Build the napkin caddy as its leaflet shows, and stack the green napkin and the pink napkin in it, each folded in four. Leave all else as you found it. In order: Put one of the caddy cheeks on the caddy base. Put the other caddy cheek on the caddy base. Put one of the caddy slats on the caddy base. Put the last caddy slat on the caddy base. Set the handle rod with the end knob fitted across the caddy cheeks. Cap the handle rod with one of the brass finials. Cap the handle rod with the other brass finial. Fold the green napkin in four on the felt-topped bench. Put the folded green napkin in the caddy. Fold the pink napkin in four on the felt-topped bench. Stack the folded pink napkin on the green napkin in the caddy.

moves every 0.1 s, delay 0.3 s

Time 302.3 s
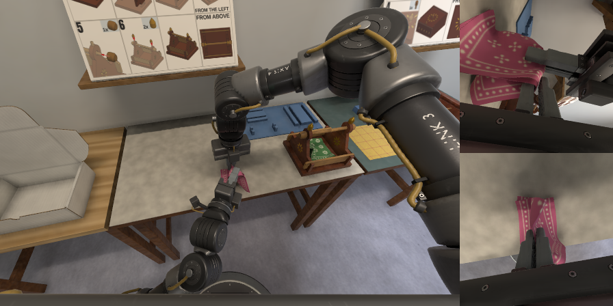C550 R501630349500600500597500524003e553531333 L506624342534509594503400508013e435646246 E500550

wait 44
R500500500500500500495 L500500500500500500503
L499499497
L498499493
L496499487
L494498482
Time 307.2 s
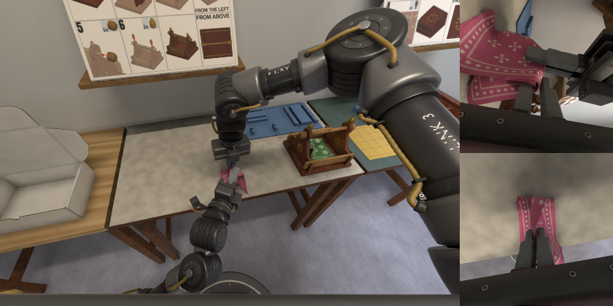C550 R501630349500600500597500524003e553532333 L506624342534509594503400508013e435646246 E500550

L491498477
L489498474
L489498474
L491497476
L494498480
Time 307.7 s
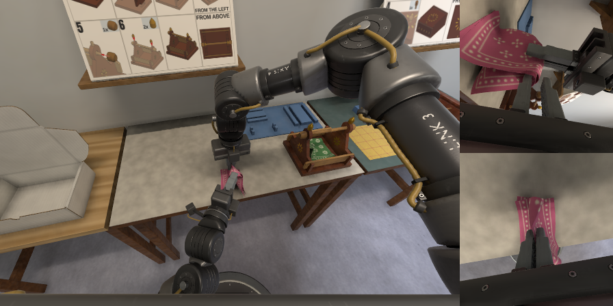C550 R501630349500600500597500524003e553532333 L503624335534509593503400509016e433646239 E500550

L496498486
L498499493
hold
L500500500
hold
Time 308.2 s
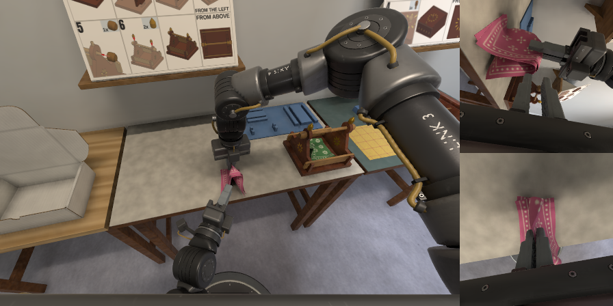C550 R501630349500600500597500524003e553532333 L499623324534509594503400509016e429645228 E500550

hold
R500495500
R500490500
R500485500
R500483500
R500481500
R500480500
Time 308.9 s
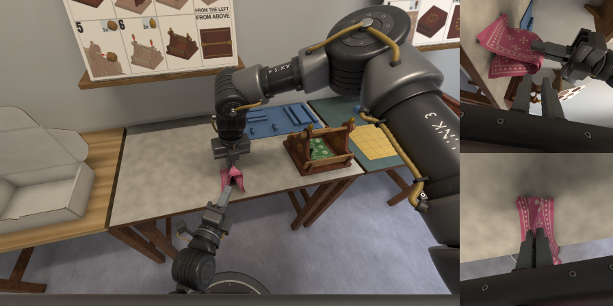C550 R501628349500600500597500524003e553529332 L499623324534509594503400508016e429645228 E500550

R501482499
R502483499500501500500
R503486499500502500500
R505487500500503500500
R508489501500505500500
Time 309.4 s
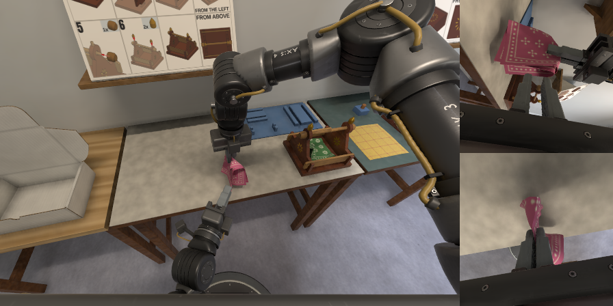C550 R501619349500600500597500524003e555523331 L499623324534509594503400508016e429645228 E500550

R512490501500508500500
R518493500500513500500
R523496499499516500500
R525497499499517500500
R525497499500518500500
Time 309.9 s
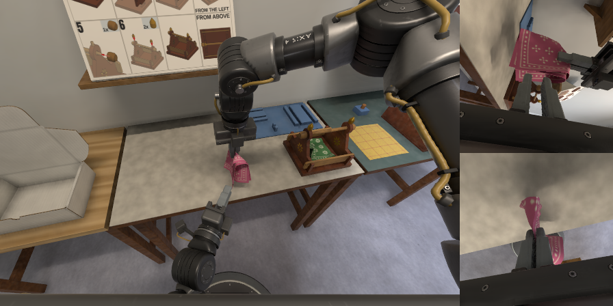C550 R505613349500600500599500515003e560520330 L499623324534509594503400508016e429645228 E500550

R523496499500518500500
R523496499500518500500e522497498
R523497499500517500500e521496497
R525497500500517499500
R525497500500518499500
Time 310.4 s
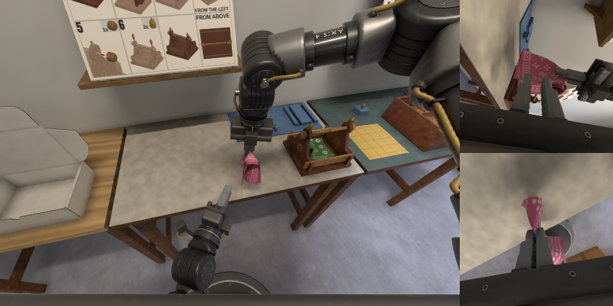C550 R516611348500600500599500488003e570520330 L499623324534509594503400508016e429645228 E500550

R524497499500518500500
R524497499500518500500
R524498498500517500500
R524497499500518500500e520495493
R524497499500518500500e519490491
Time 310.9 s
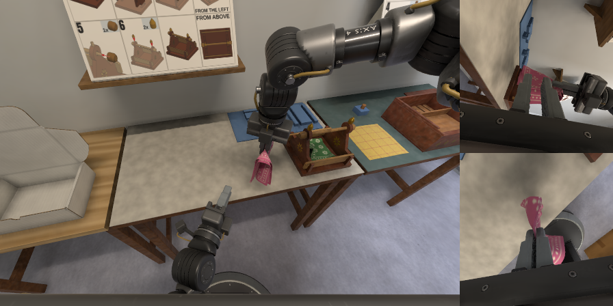C550 R529610348500600500590500456003e584520328 L499623324534509594503400508016e429645228 E500550

R524496499500518500500e519490490
R525496498500517500500
R529497498500517500500
R532497499500516500500
R537499498500516500500
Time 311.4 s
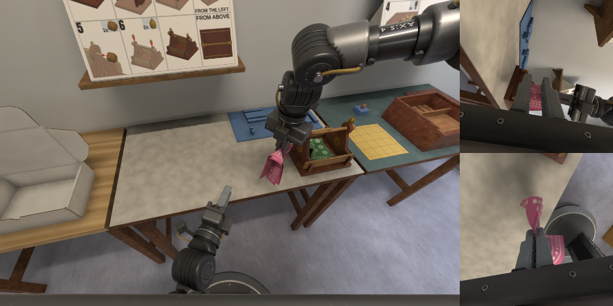C550 R540609348500600500574500433003e592517325 L499623324534509594503400508016e429645228 E500550

R540500497501515500500
R543501496502515501500
R545501497502515501500e538503478
R544502497502515501500
R541502498502515500500
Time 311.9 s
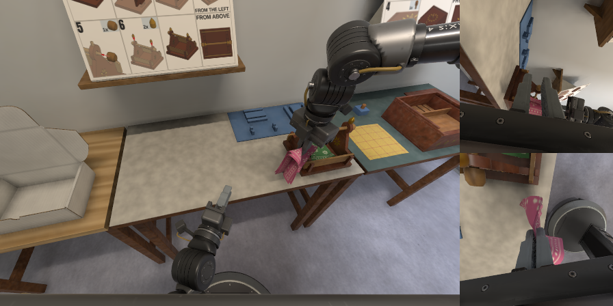C550 R556608346500600501552501415003e608518319 L499623324534509594503400508016e429645228 E500550

R537503499501513500500
R534502500501510500500
R529503501501506500500
R525505502501504500500
R523508503
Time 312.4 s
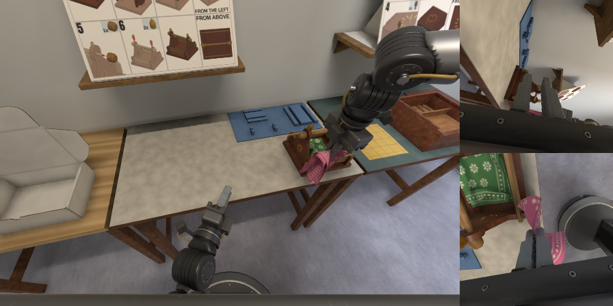C550 R579609345499600504528504404003e627522306 L499623324534509594503400508016e429645228 E500550

R523510505501501500500e511507491
R522510506e510505491
R521509505
R517506504
R513505503
